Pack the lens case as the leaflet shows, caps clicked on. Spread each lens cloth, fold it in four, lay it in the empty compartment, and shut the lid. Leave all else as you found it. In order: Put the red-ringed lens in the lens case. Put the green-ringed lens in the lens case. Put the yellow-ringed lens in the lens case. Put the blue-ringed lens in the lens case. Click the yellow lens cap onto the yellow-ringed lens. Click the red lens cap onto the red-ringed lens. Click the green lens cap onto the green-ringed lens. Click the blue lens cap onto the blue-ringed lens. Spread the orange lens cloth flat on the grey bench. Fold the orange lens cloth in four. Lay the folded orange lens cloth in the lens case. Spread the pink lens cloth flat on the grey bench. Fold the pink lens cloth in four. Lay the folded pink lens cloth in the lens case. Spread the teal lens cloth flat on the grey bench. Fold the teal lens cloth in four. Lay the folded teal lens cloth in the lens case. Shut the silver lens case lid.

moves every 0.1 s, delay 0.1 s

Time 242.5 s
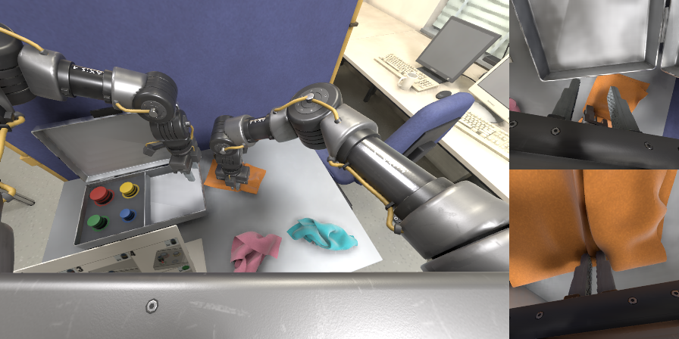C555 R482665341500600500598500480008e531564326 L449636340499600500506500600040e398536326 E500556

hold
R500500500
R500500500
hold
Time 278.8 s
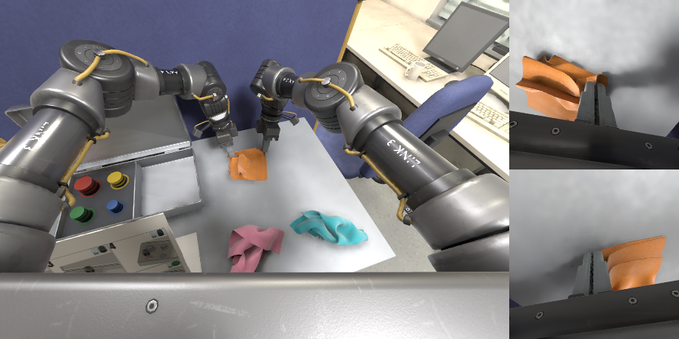C555 R510645371488597477516479404002e539556329 L479645366519597483484520597002e431549334 E500556

R500500500
L500500500
hold
R500500500500500500515 L500500500500500500514
R500500501500500500508 L499500501500500500508
R500500502500500500518 L499501502500500500518
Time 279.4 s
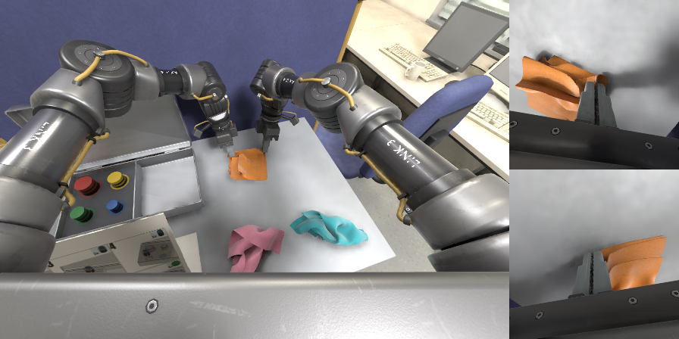C555 R510645371488597477516479404002e539556329 L479645366519597483484520597008e430549334 E500556

R499501503 L500501503
R499501502500500500520 L500501503500500501516
R499501502 L500501503
R500501503500500500506 L500501503500500500506
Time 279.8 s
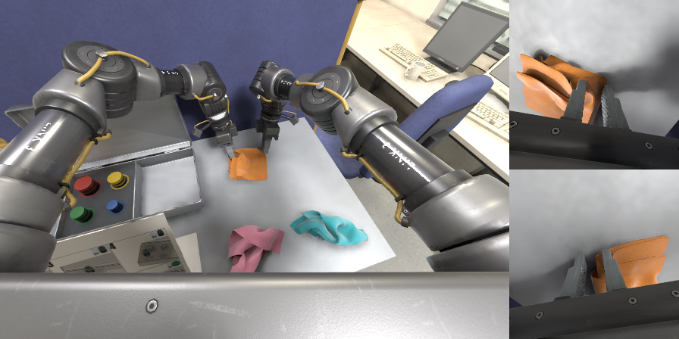C555 R510645372488597477516479404029e538557329 L479645367518597483483520596030e432549334 E500556

R499497503 L500497503
R499492503 L500491502
R499486502 L500486501
R500485500500500500504 L500485500500500500504
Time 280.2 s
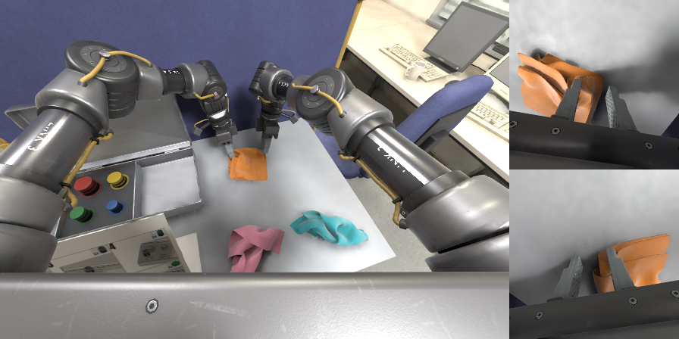C555 R510643373488597477516479404035e536556328 L479643368519597483484520596035e432548334 E500556

R502484497501501500500 L500483498501500501500
R504483495503500500500 L499481495503500501500
R506481493506500499500 L498480492506500502500
R506480492509499499500e552474510 L498481491508500504500e483478497
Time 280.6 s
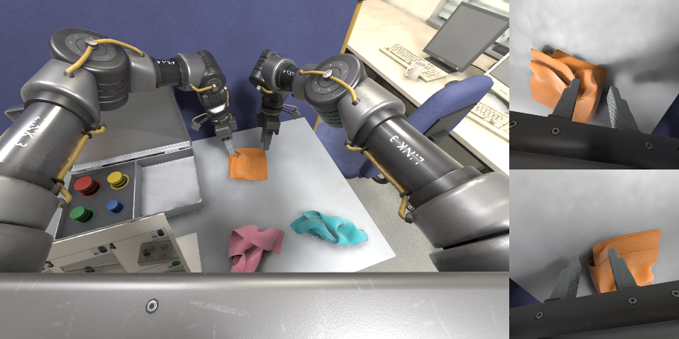C555 R511637372488597480516482403039e546549331 L479637367518597485483518597039e428542333 E500556

R506481492511499499500e552475507 L497483490510501505500e486478497
R507483491511500500500 L497484489510501505500
R505487491509500500500 L497488490508500504500
R503490494506500500500 L498491493506500502500
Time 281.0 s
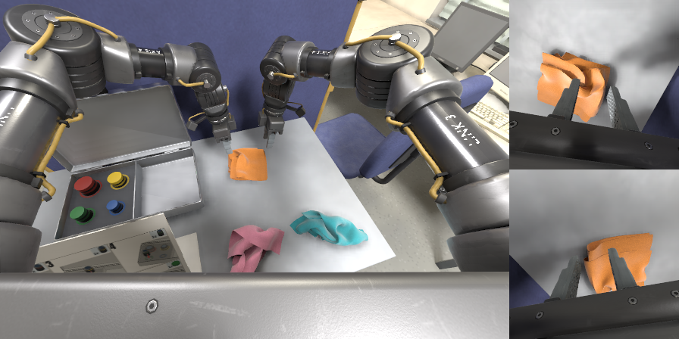C555 R513630369490599494516496401039e563541333 L477630363512599498483504599039e422535332 E500556

R501496497503500500500 L498496496503500501500
R501499499501500500500
hold
hold
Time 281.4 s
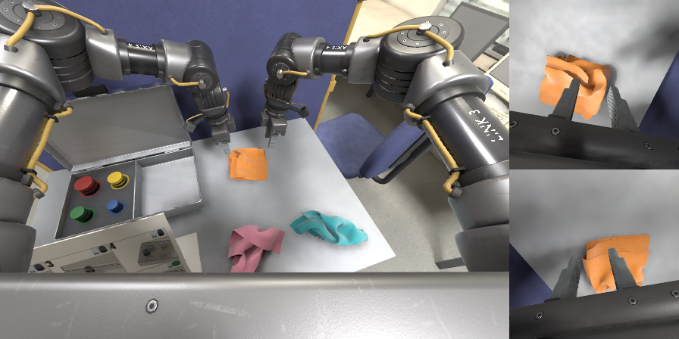C555 R514629368490599498516500401039e566540333 L477629362510599502483500599039e421534332 E500556

hold
R497502496500501500500
R494504492500502499505
R490507488500503498500
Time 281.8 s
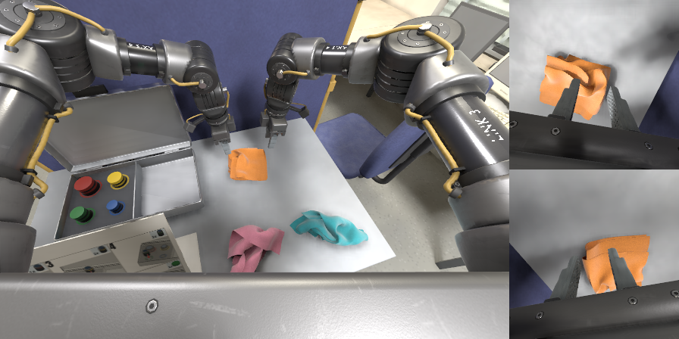C555 R513629367490599498515500401039e566541333 L477629362510599502483500599039e421534332 E500556

R488508486500504497500
R487510485500505497500
R486510483500506497500
R485510483501506497500
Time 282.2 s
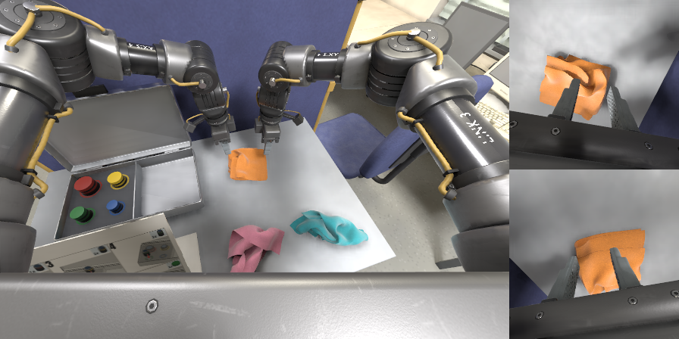C555 R509632362494600499510499400044e562544333 L477629362510599502483500599039e422534332 E500556

R485510483501506497500e484502499
R485511482500505497500e483503499
R486511483500505497500e483504499
R487513485500505497500
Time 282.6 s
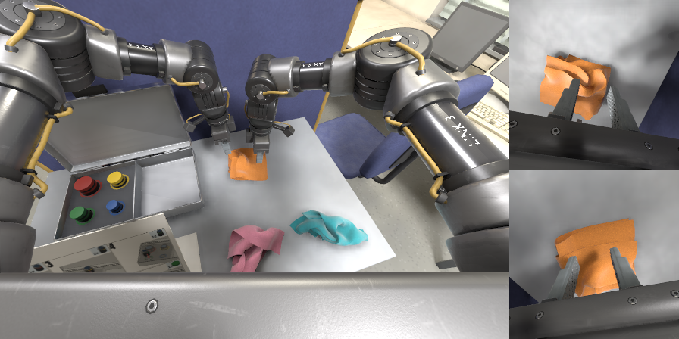C555 R503636356497600500503500400044e557544333 L477629362510599502483500599039e421533332 E500556

R490516489500504498500
R494518492
R498518496
R500514499
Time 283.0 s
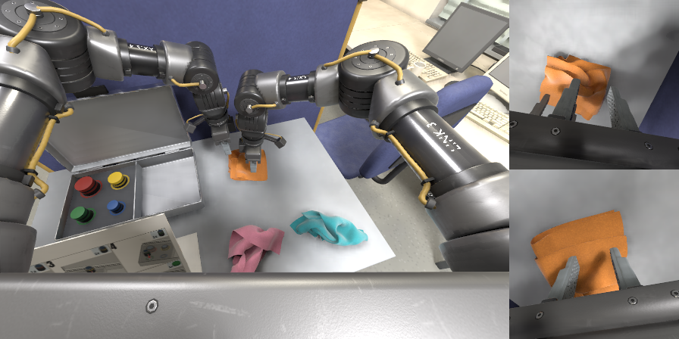C555 R499642351500600500498500400044e552549332 L477629362510599502483500599039e422534332 E500556

R500511499
R500507500
R501505500
R504503500
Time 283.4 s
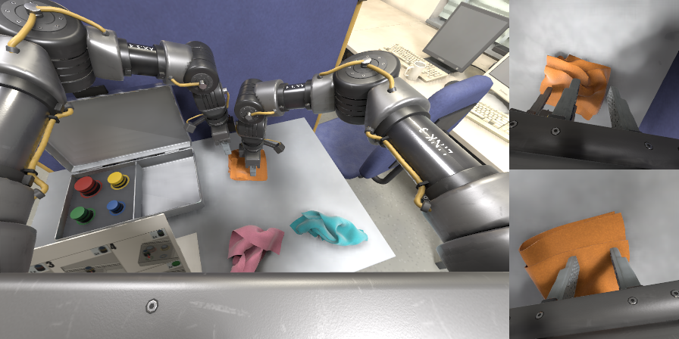C555 R499647351500600500498500400044e551553332 L477629362510599502483500599039e422534332 E500556

R507502500
R510501499
R511501499
R512501500
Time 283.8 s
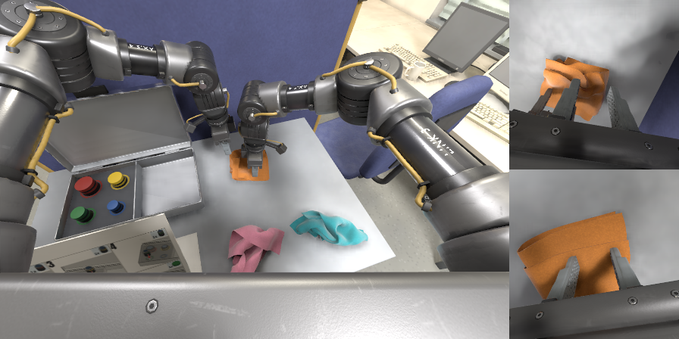C555 R501648351500600500498500400044e553553332 L477629362510599502483500599039e422534332 E500556

R512501500
R511501500
R510501500
R508501500
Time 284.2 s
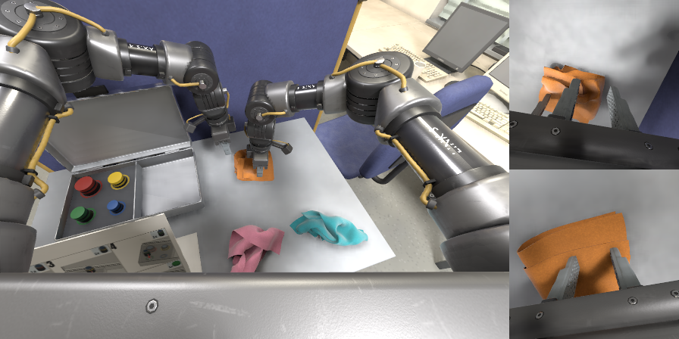C555 R506648351500600500498500400044e559553333 L477629362510599502483500599039e422534332 E500556

R506500500
R504496501
R502490501
R503483503
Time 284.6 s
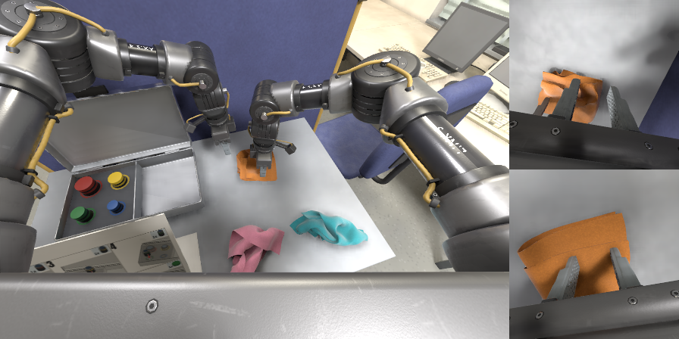C555 R508647351500600500498500400044e560552333 L477629362510599502483500599039e422534332 E500556

R506479505
R508477506e507480500
R510477507e505475499
R511477508e506474499
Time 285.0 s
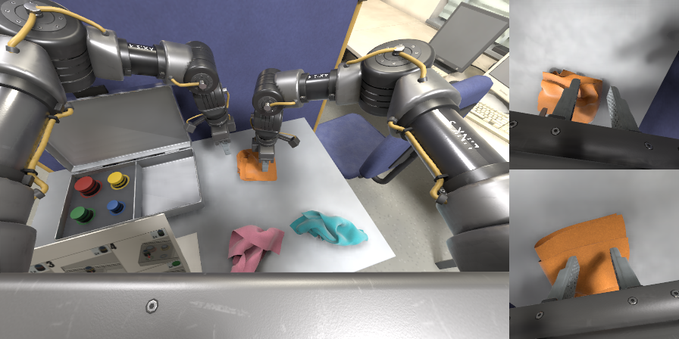C555 R510639353500600500498500400044e563544333 L477629362510599502483500599039e422534332 E500556

R511478508e506476498
R508483505e506485499
R505490503e503492499
R502494502
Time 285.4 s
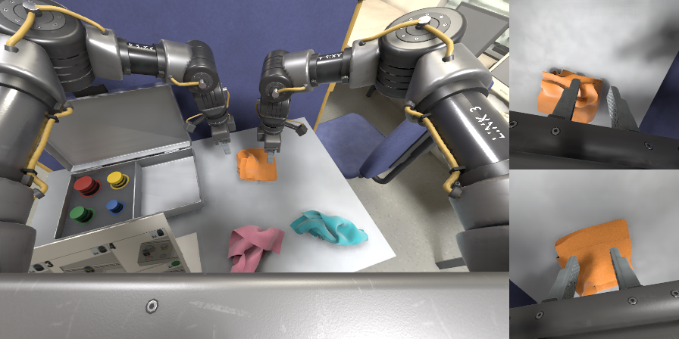C555 R514631355500600500498500400044e565537333 L477629362510599502483500599039e422533332 E500556

hold
R500499500
hold
hold
R499502498500500502500 L504502497500501499500
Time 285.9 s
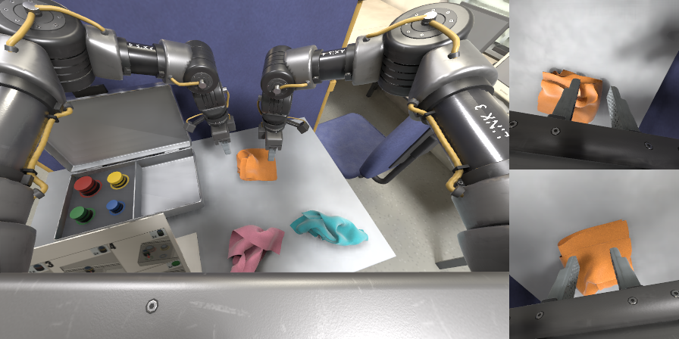C555 R514630356500600500498500400044e565537332 L477629362510599502483500599039e422534332 E500556

R497504496500501505497 L507504493500503497503
R496506495500501509507 L512507488501505494500
R495507494501500511504 L515508486501506492497
R494508493500500513500 L516510484501507491500
